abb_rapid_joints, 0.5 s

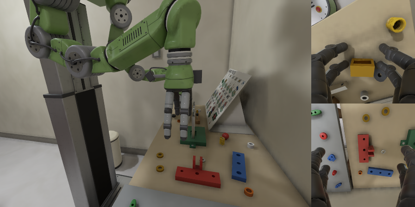R joints 6 -26 80 58 59 -147 -37, 460 -235 183, 0 0 -100, 0 100 0, 126, tips 18 -74 147, 18 74 147, -18 74 147, -18 -74 147. L joints 34 -17 44 69 141 117 -9, 385 400 19, 0 0 -100, 43 90 0, 52, tips 18 34 147, 18 -34 147, -18 -34 146, -18 34 147. Torso joints 767. Base. Camera 513 -601 345, -30 91 -28, 95 29 -6
T_ROB_R: MoveAbsJ [5.6,-25.8,80.2,57.8,58.9,-146.6,-36.5], vmax, fine, tool0;
T_ROB_R: g_MoveTo 126.1;
T_ROB_R: Set_thumb [18.4,-73.9,146.6];
T_ROB_R: Set_index [18.4,73.8,146.7];
T_ROB_R: Set_middle [-18.4,73.8,146.7];
T_ROB_R: Set_ring [-18.4,-73.8,146.7];
T_ROB_L: MoveAbsJ [33.7,-17.3,43.8,68.8,140.6,117.2,-8.7], vmax, fine, tool0;
T_ROB_L: g_MoveTo 52.4;
T_ROB_L: Set_thumb [18.4,34.4,146.7];
T_ROB_L: Set_index [18.4,-34.0,146.5];
T_ROB_L: Set_middle [-18.4,-34.4,146.1];
T_ROB_L: Set_ring [-18.4,34.5,146.6];
Set_torso [767.2];
Set_base [0.0,0.0,0.0];

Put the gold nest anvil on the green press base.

T_ROB_R: Set_thumb [18.4,-73.8,146.7];
T_ROB_R: Set_index [18.4,73.6,146.7];
T_ROB_R: Set_middle [-18.4,73.6,146.7];
T_ROB_R: Set_ring [-18.4,-73.6,146.7];
T_ROB_L: MoveAbsJ [33.6,-17.1,43.4,68.7,140.9,116.7,-8.4], vmax, fine, tool0;
T_ROB_L: g_MoveTo 35.6;
T_ROB_L: Set_thumb [18.4,24.4,146.7];
T_ROB_L: Set_index [18.4,-24.0,146.5];
T_ROB_L: Set_middle [-18.4,-24.4,147.1];
T_ROB_L: Set_ring [-18.4,23.5,146.6];
